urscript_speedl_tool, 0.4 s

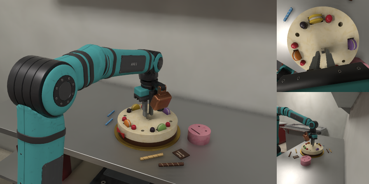R 46 597 1070, 0 100 0, 84 0 54, 19. Camera 1489, 0 43 91, 100 -1 0

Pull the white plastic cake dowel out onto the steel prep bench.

speedl(in_tool([0.001, 0.000, 0.006, 0.01, 0.00, 0.00]), a=5)
rq_move(230)
